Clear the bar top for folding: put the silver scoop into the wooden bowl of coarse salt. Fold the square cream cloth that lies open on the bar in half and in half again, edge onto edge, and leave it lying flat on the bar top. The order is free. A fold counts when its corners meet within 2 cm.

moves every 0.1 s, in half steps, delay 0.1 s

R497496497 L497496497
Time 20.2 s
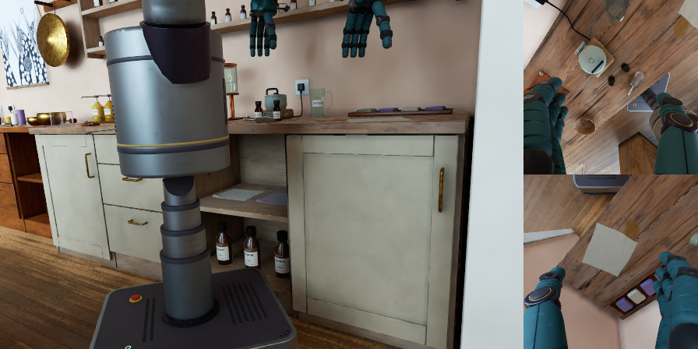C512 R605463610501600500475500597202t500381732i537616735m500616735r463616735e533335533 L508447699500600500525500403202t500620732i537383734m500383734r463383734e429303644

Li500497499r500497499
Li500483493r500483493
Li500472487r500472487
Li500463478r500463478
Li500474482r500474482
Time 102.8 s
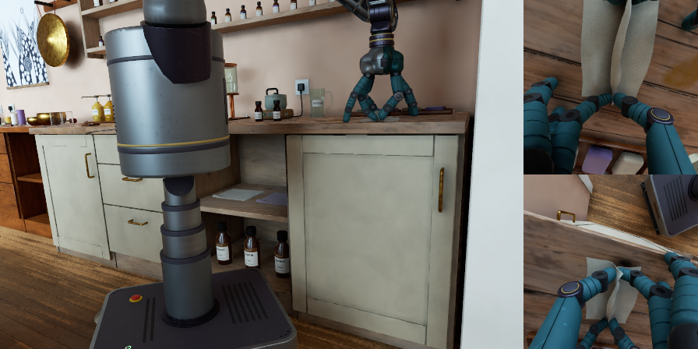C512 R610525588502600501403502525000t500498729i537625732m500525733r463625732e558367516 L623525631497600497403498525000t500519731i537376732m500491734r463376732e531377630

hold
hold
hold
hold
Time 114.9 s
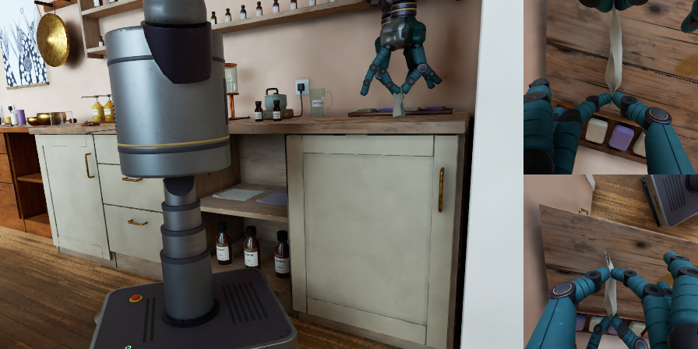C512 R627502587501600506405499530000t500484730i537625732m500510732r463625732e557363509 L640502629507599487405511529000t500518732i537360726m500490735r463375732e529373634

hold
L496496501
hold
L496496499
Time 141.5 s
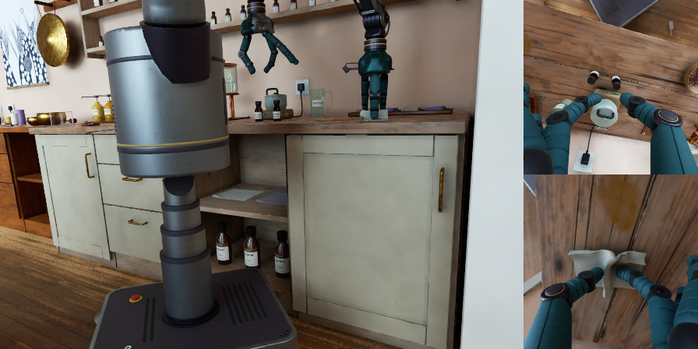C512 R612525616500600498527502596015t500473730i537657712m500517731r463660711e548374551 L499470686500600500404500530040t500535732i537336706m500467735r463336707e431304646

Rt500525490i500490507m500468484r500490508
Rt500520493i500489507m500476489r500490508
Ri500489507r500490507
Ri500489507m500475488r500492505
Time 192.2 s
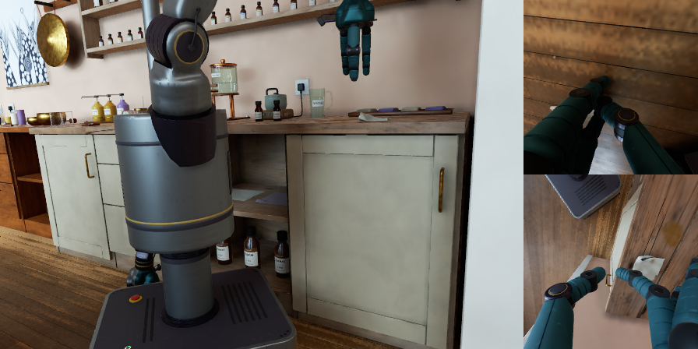C512 R581488570500600500528500596021t500474732i537663708m500523735r463656713e504363498 L345747647484598506590518461000t500463722i537485749m500446752r463484750e386556666

Lt500482485m500530497
Lt500485487m500531497
Lt500483485m500532497
L500486500m500530499r500501499
L500470500m500532498
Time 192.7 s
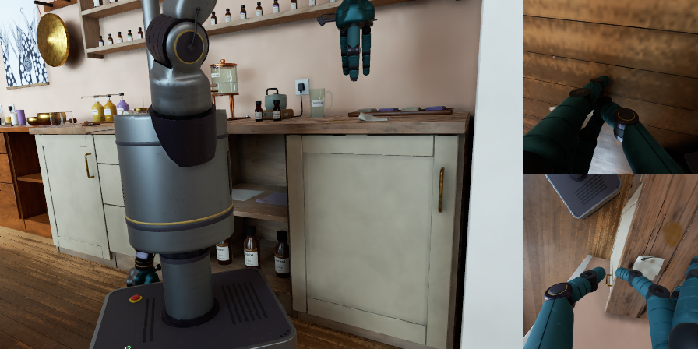C512 R581488570500600500528500596021t500474732i537663708m500523735r463656713e504363498 L345747647484598506590517461000t500462722i537485749m500446751r463484749e385556666

L498458502t500483484m500531499r500502499
L498456500t500482484m500530498
L496454499500500498500t500483485e484464530
L493454495499500496500t500478481r500500501
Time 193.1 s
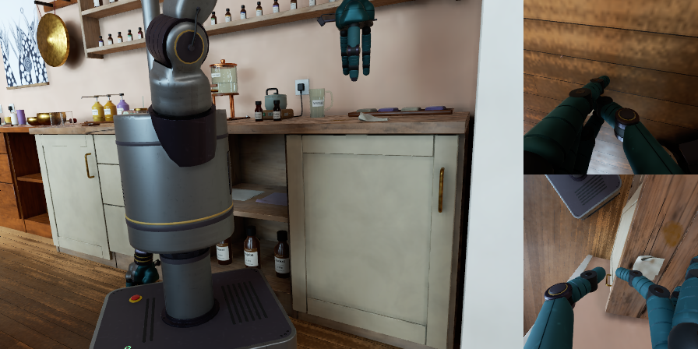C512 R581488570500600500528500596021t500474732i537663708m500523735r463656713e504363498 L345738647484598507590517461000t500464723i537485749m500445752r463486748e385548674

L484448491499500494500t500484487m500530497
L472440484496500491500t500481486
L470444484496500491500t500484487r500501499e424444509
L477456487496500491500t500481484r500499500e431452501
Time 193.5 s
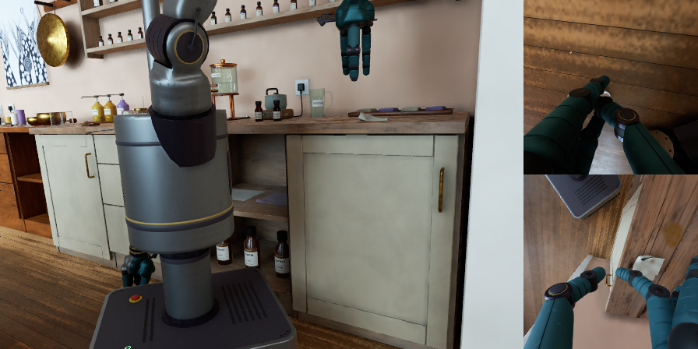C512 R581488570500600500528500596021t500474732i537663708m500523735r463656713e504363498 L341728645487599506591515461000t500463723i537486749m500446752r463485749e380541678

L486472491t500479480m500530498r500499500
Lt500483485
Lt500483484m500530499
Lt500485487m500531498
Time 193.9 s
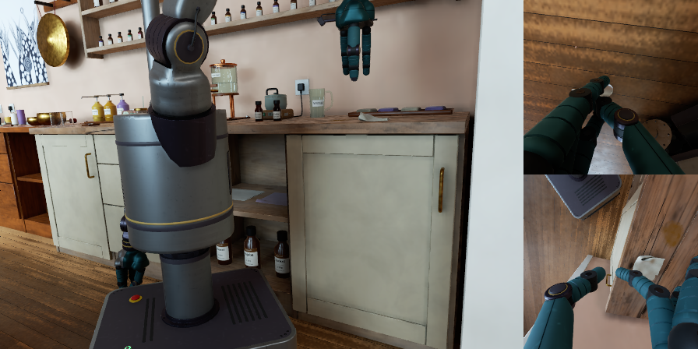C512 R581488570500600500528500596021t500474732i537663708m500523735r463656713e504363498 L338722643490599504591511460000t500462722i537486749m500445752r463485749e371534679

Lt500482485
Lt500484487m500524498
Lt500495496i500489502m500516499r500490501
Lt500529515i500446502m500491499r500458503
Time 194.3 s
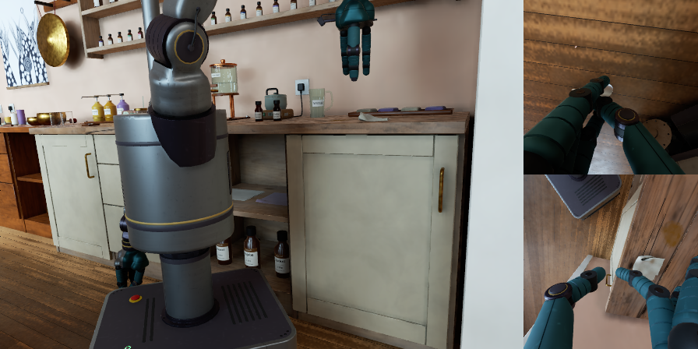C512 R581488570500600500528500596021t500474732i537663708m500523735r463656713e504363498 L338722643491599504591510461000t500463722i537486749m500445752r463485749e371534679

Lt500581526i500394486m500458493r500394486
Lt500632517i500384469m500444489r500382469
Lt500629497i500410461m500445484r500406460
Lt500585487i500454472
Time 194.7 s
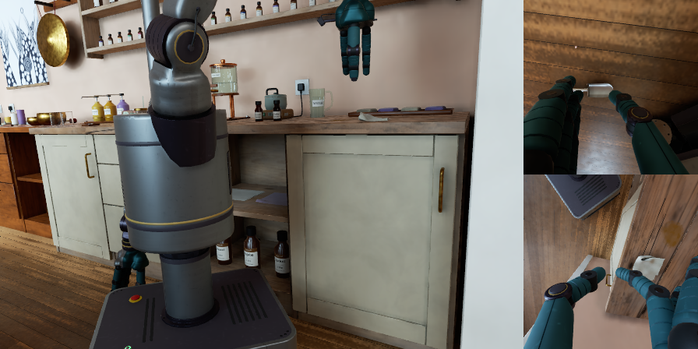C512 R581488570500600500528500596021t500474732i537663708m500523735r463656713e504363498 L338722643490599504591510461095t500533748i537388740m500410747r463389741e371534679

Lm500486493r500474481
L500498498t500518492i500488490m500497497
Lt500508495m500501499r500485488
L498498498502496500500t500498497m500507500
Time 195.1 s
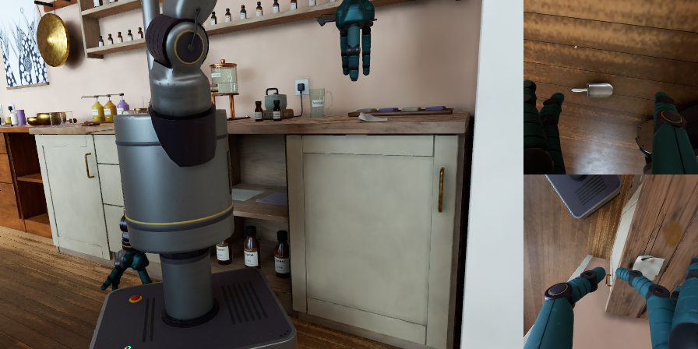C512 R581488570500600500528500596021t500474732i537663708m500523735r463656713e504363498 L338722643491599504591510460202t500619734i537338709m500381735r463346716e371534679

L494498501502490500500t500490499m500512500
L492498500502484500500t500490499m500511500
L488498501504480499500t500492499m500509499
L485500499504478499500t500494499m500509499
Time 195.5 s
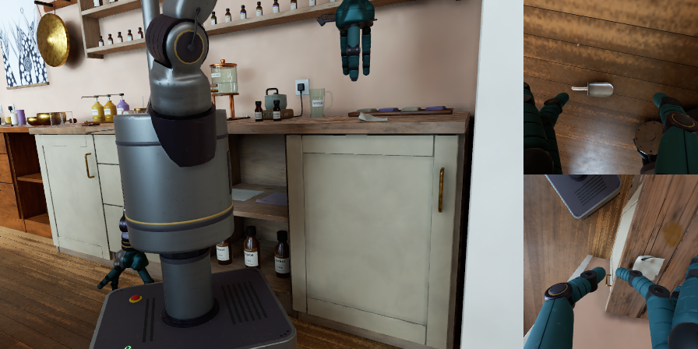C512 R581488570500600500528500596021t500474732i537663708m500523735r463656713e504363498 L337722643490599504594511467189t500610733i537336706m500393735r463338708e369534678

L485500499504476501500t500494499m500510499
L485498499504474501500t500494500m500511500e472494484
L485498499504474501500t500492500m500513500e474496485
L486500501504474499500t500492500m500513500e490502492
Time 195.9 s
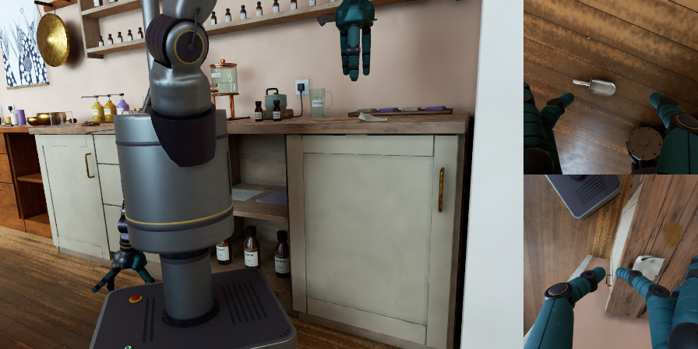C512 R581488570500600500528500596021t500474732i537663708m500523735r463656713e505363498 L334722643488599505599512488166t500602732i537336707m500407734r463337708e362532674

L485500499504474499500t500492499m500513500e494504493
L485498499506474501500t500492499m500513500e492504492
L485500499506474501500t500492500m500513500e499506494
L486500501504476501500t500491500m500513500e499506494
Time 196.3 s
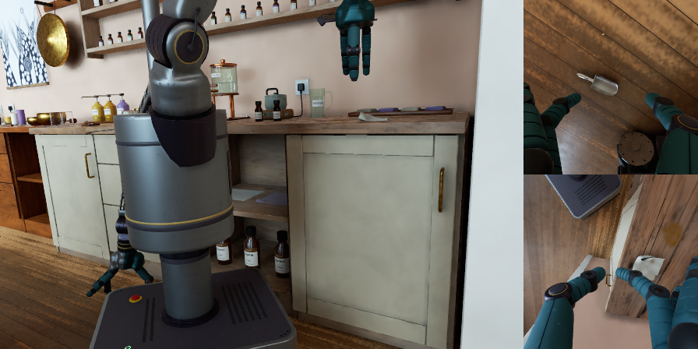C512 R581488570500600500528500596021t500474732i537663708m500523735r463656713e504363498 L331723643487599506599512507143t500593732i537336707m500422734r463337708e361533673

L484500502504476501500t500490500m500512500e496504493
L484498500504474501500t500489500m500512500e501506496
L485500499506474501500t500489500m500512500e499506494
L486498501506476501500t500489500m500512500e497506495
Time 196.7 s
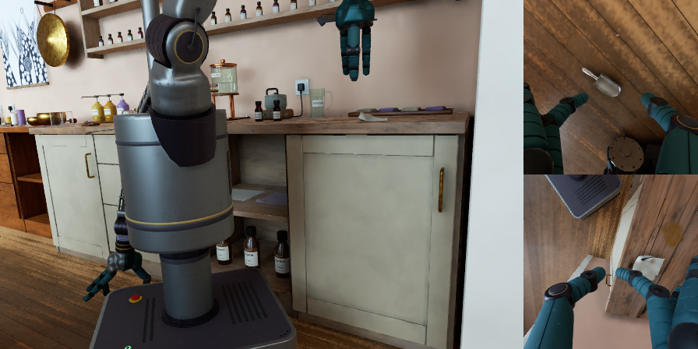C512 R581488570500600500528500596021t500474732i537663708m500523735r463656713e505363498 L327723643486599506595512529113t500581732i537336707m500439734r463337708e359534671

L485500499506476501500t500489500m500512500e501506496
L486500501506476501500t500490500m500512500e506508499
L486500501506474501500t500488500m500512500e508510498
L485500499504474501500t500488500m500512500e503506495
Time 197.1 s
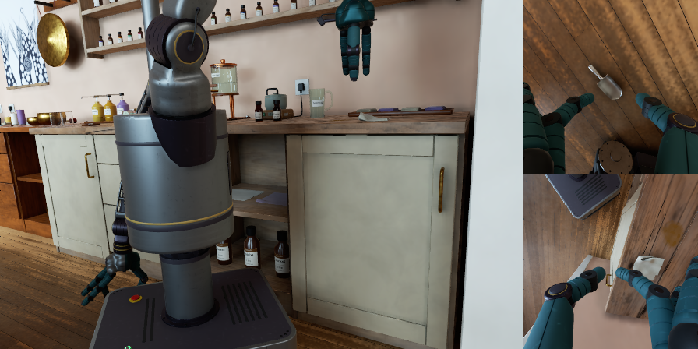C512 R581488570500600500528500596021t500474732i537663708m500523735r463656713e504363498 L325724643484598508588511546089t500570732i537336707m500452734r463337708e359534671

L485500499504476501500t500488500m500512500e499504494
L485500499506476501500t500488500m500505500e503508495
L485500499506476501500t500488500m500505500e501506496
L486498501506476501500t500488500m500504500e496504493
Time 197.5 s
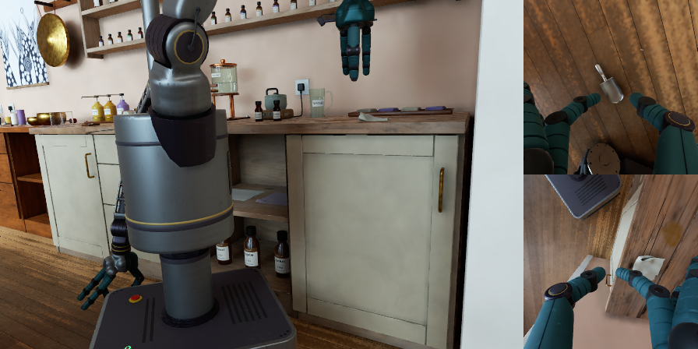C512 R581488570500600500528500596021t500474732i537663708m500523735r463656713e505363498 L321724643483598508577509563062t500556732i537336707m500466734r463337708e359535669

L486500501506474501500t500488500m500503500e501506496
L484502500506474501500t500488500e498508492
L484502500506474501500t500488500e496508491
L484502502508476500500t500494498i500502502m500511497r500501500e500510492
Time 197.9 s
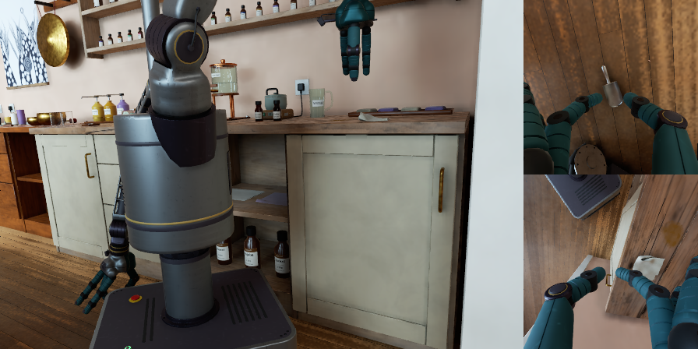C512 R581488570500600500528500596021t500474732i537663708m500523735r463656713e504363498 L318725643481598509563506577045t500542732i537336707m500469734r463337708e357536668

L484504502508476500500t500498500i500501500m500501500r500498498e505512493
L482508502506476499500t500497499m500502499r500498498e508516492
L478512503506476499500t500488497i500503502m500513496r500499499
L479522505506480501500t500499501i500498499m500497501r500495496
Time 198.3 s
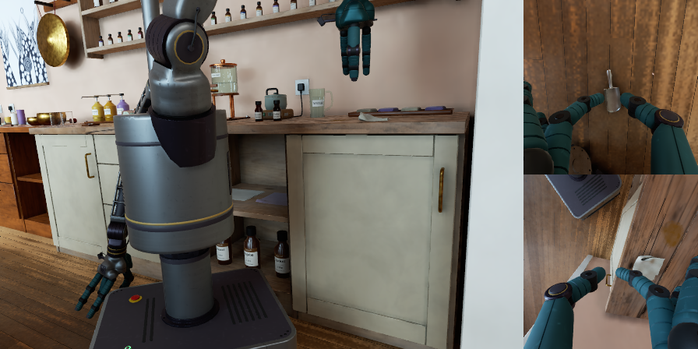C512 R581488570500600500528500596021t500474732i537663708m500523735r463656713e505363498 L314727644480597510545500589033t500535731i537338708m500473733r463340711e356538664

L479532505504488501500t500498500i500500501m500501500r500496496
L481532506t500504502i500498498m500490503r500494494
L485526507500500502500r500494494
L493514504i500498498r500496496
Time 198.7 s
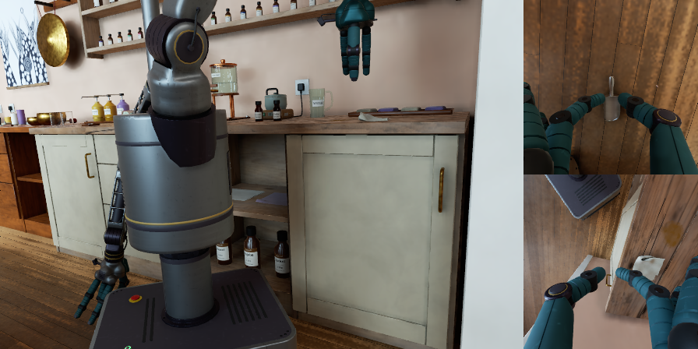C512 R581488570500600500528500596021t500474732i537663708m500523735r463656713e505363498 L310733645479597510538499593029t500531731i537337708m500475733r463341712e355543658

Li500494494r500496496
Li500494494
Li500494495r500496496
Li500494494r500496496
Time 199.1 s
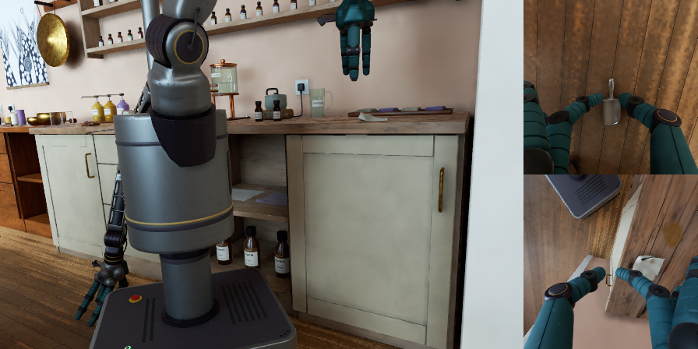C512 R581488570500600500528500596021t500474732i537663708m500523735r463656713e505363498 L309735646478597510538499593035t500533732i537340710m500470734r463344714e356545656

L500508500i500496496r500496496
L498526500500498500500i500500499r500496496
L498538500r500494495
L498540500
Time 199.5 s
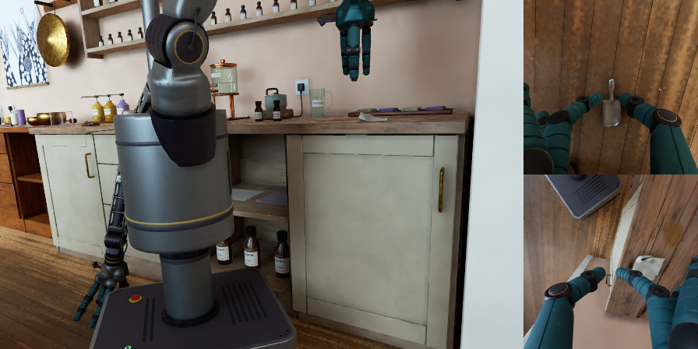C512 R581488570500600500528500596021t500474732i537663708m500523735r463656713e505363498 L308740646478597509537499593035t500533732i537336706m500470734r463347717e356550651

L498534500
L498530500r500494494
L500518502r500494494
L500506500
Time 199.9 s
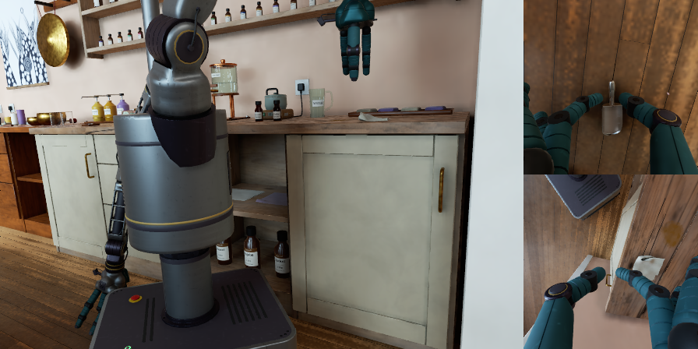C512 R581488570500600500528500596021t500474732i537663708m500523735r463656713e505363498 L308747646478597509537500593035t500533732i537336706m500470734r463344714e357555644

Lr500493494
Lr500493494
hold
L500500500r500494494
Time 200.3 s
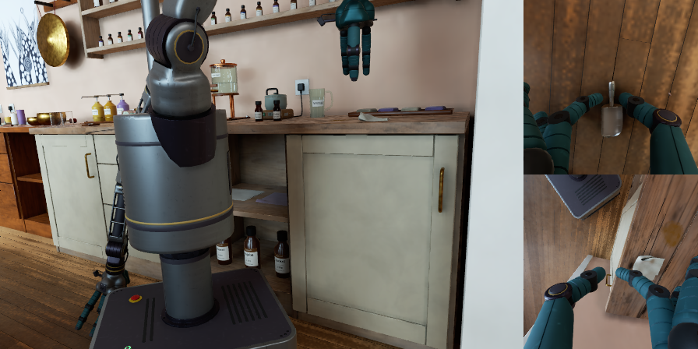C512 R581488570500600500528500596021t500474732i537663708m500523735r463656713e505363498 L308748646478597510537499593035t500533732i537336706m500470734r463342713e358557642

L500504500r500494494
L500508498
L500510498r500496497
L500508498
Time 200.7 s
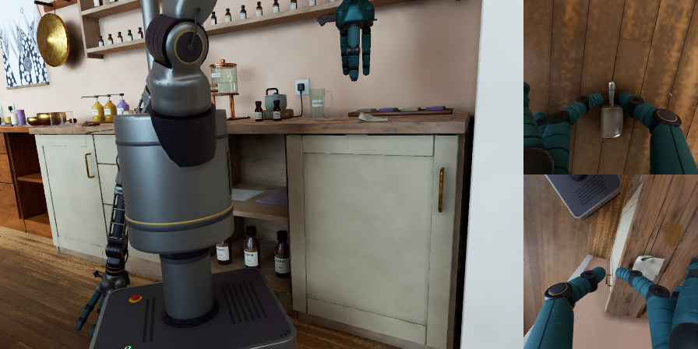C512 R581488570500600500528500596021t500474732i537663708m500523735r463656713e505363498 L308749646478597509537499593035t500533732i537336706m500470734r463343713e358558640

L500498500r500494494
hold
hold
Lr500498498
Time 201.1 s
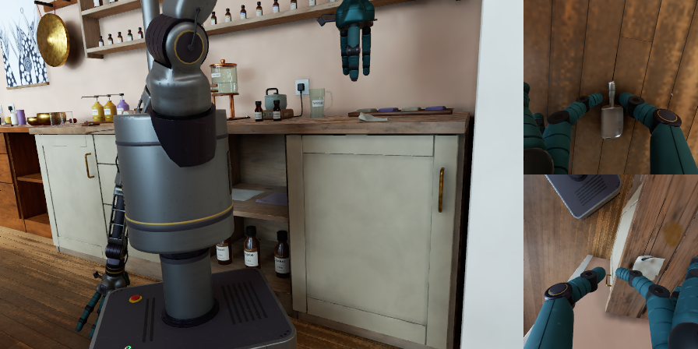C512 R581488570500600500528500596021t500474732i537663708m500523735r463656713e505363498 L308750646478597510537499593035t500533732i537336706m500470734r463338708e358559639

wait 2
Lt500498500m500502500
Lt500495500m500505500
hold
Lt500495500m500505500
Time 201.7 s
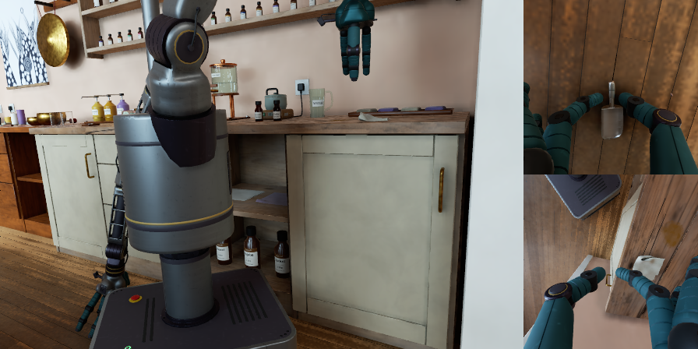C512 R581488570500600500528500596021t500474732i537663708m500523735r463656713e505363498 L308750646478597510537499593033t500532732i537336706m500472734r463336707e358559639

L500498498t500495500m500505500
Lt500495500m500505500
Lt500495500m500505500
Lt500494500m500505500
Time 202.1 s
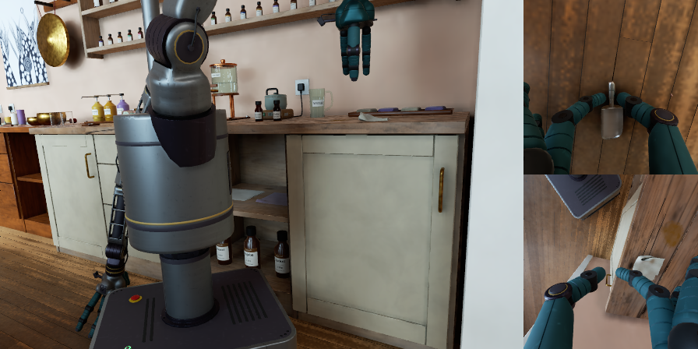C512 R581488570500600500528500596021t500474732i537663708m500523735r463656713e505363498 L308750646478597510537499593021t500528732i537336706m500479734r463336707e358558639

Lt500494499m500505500
Lt500494499m500505500
Lt500494500m500505500
Lm500505500
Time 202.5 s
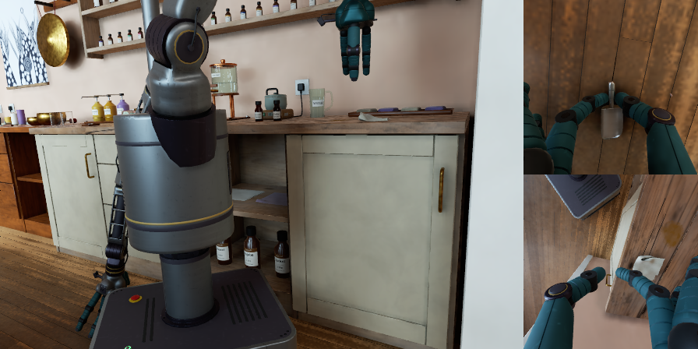C512 R581488570500600500528500596021t500474732i537663708m500523735r463656713e505363498 L308750646478597510537499593011t500523732i537336706m500484735r463336707e358558639

Lt500492496i500501502m500513494r500503503
Lt500482491i500505504m500528486r500507506
Lt500472486i500510508m500541477r500510508
Lt500477489i500510508m500534482r500510508
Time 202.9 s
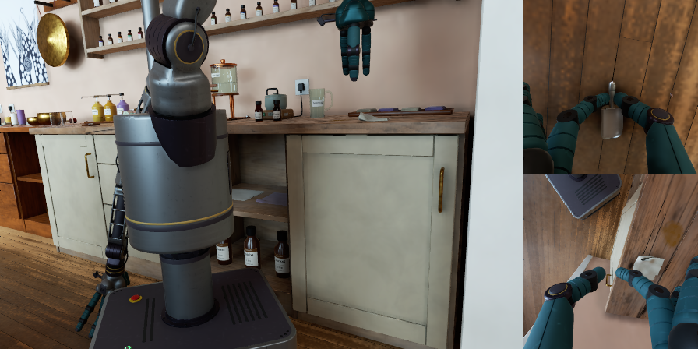C512 R581488570500600500528500596021t500474732i537663708m500523735r463656713e505363498 L308750646478597510537499593006t500521732i537337708m500487734r463339709e358558639

Lt500483493i500510508m500526487r500510508
Lt500488495i500510507m500519491r500510507
Lt500489496i500511507m500517492r500511507
L500496500i500511507r500511507
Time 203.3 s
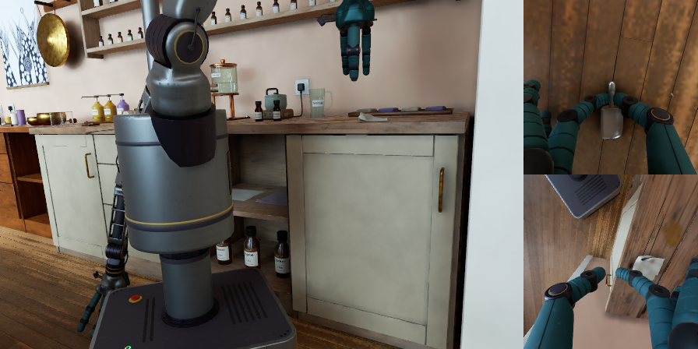C512 R581488570500600500528500596021t500474732i537663708m500523735r463656713e505363498 L308750646478597510537499593006t500520731i537351718m500486734r463352719e358559639

L500480502i500511506r500511506
L500460502i500511506r500511506
L500446500t500488495i500511506m500520491r500511506
L500444498t500485493i500508505m500524488r500510505
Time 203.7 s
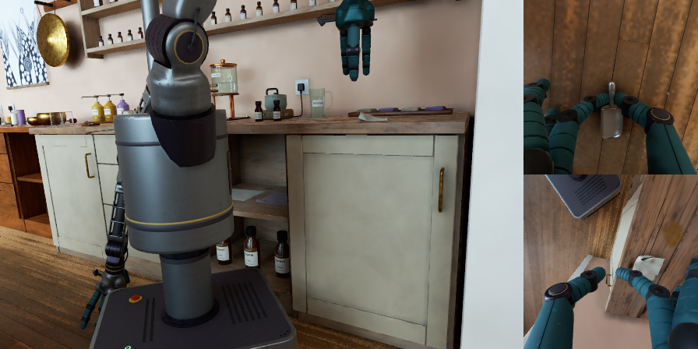C512 R581488570500600500528500596021t500474732i537663708m500523735r463656713e504363498 L308746646478597510537499593006t500520731i537365726m500486734r463366727e358555646

L496442499t500482492i500508504m500528486
L496436499t500479491m500532483
L491426496t500477489m500536480
L487418497497500497500t500475488m500539478e485434552
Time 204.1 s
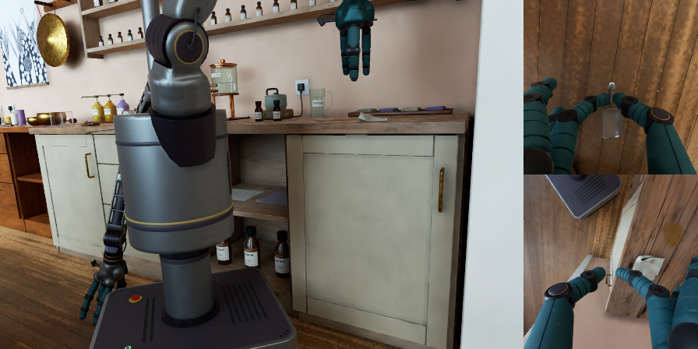C512 R581488570500600500528500596021t500474732i537663708m500523735r463656713e504363498 L307731646477597510537499593005t500520731i537375732m500487734r463375732e356540662

L485414497e480428548
L485414497e474426541
L485414497497500497500e492434545
L485414497e495436540
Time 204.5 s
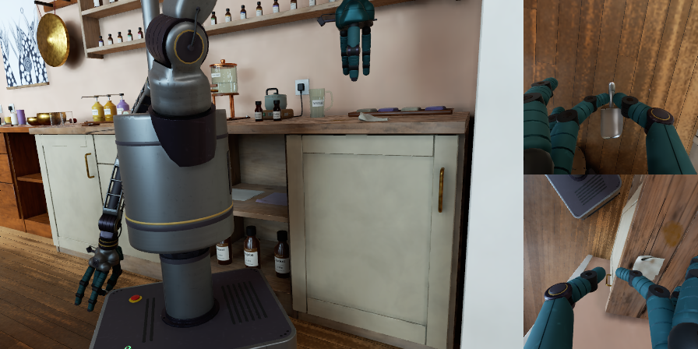C512 R581488570500600500528500596021t500474732i537663708m500523735r463656713e505363498 L304715645478597510537499593005t500520731i537375732m500487734r463376732e354529670

L485414497e485428532
L485414495499500496500e474424522
L485416495e473424518
L485420495499500496500
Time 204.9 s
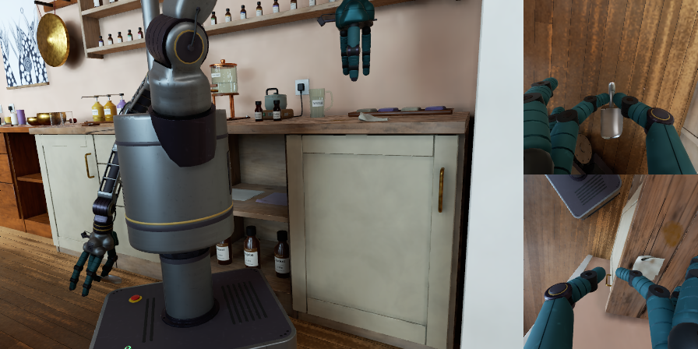C512 R581488570500600500528500596021t500474732i537663708m500523735r463656713e505363498 L301696645479597509537499593005t500520731i537375732m500487734r463376732e352514679

L489436496
L491454498499500496500
L496476499
hold
